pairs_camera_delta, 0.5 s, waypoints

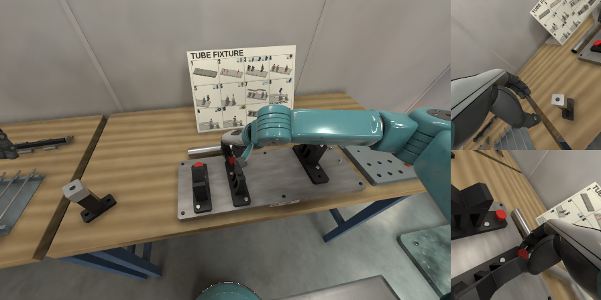R 22 31 536, 1 68 74, -61 -58 54, 23, tips 14 27 124, 21 64 126, 4 66 126. L -409 29 295, 0 66 75, 0 75 -66, 47, tips 15 -16 125, 24 -77 126, 6 -78 125. Base. Camera 1337, 0 -67 -75

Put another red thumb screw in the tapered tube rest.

R: position x=+2 y=+1 z=+1 rotation rx=-0.9 ry=-30.9 rz=-34.4 grip=+12 thumb thumb_x=+0 thumb_y=-4 thumb_z=+0 index index_x=-1 index_y=+9 index_z=-1 middle middle_x=+0 middle_y=+6 middle_z=-1 | L: position x=+0 y=-1 z=+0 grip=-1 thumb thumb_x=+0 thumb_y=+1 thumb_z=+0 index index_x=+0 index_y=+0 index_z=+0 middle middle_x=+0 middle_y=+0 middle_z=+0 | base forward=+0 left=-1 turn_left=+0.0
